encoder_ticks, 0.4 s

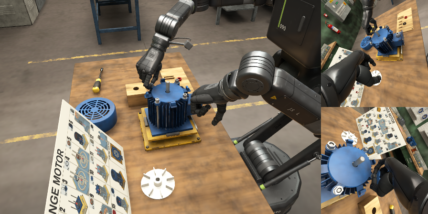R joints 87 17 -91 71 72 -50 12, 612 7 183, 10 -8 -99, 70 72 1, 1, tips 17 35 106, 21 59 107, 6 45 63, -10 43 56, -22 41 51. L joints 50 50 -25 96 82 -88 -27, 494 283 243, 0 0 -100, -57 82 0, 22, tips 15 -21 124, 15 -72 125, 6 -44 74, -10 -40 66, -21 -39 59. Torso joints 305. Base. Camera 720 756 702, -15 -76 -64, -98 20 -1
3042,2237,1010,2856,2871,1475,2186,1,17,35,106,21,59,107,6,45,63,-10,43,56,-22,41,51,2621,2614,1763,3138,2982,1052,1742,22,15,-21,124,15,-72,125,6,-44,74,-10,-40,66,-21,-39,59,305,0,0,2048

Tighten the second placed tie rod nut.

3052,2223,991,2882,2768,1423,2396,0,21,50,97,21,46,99,6,45,63,-10,43,56,-21,41,51,2622,2614,1763,3138,2982,1052,1743,22,15,-21,124,15,-73,125,6,-44,75,-10,-40,66,-21,-39,59,304,0,0,2048
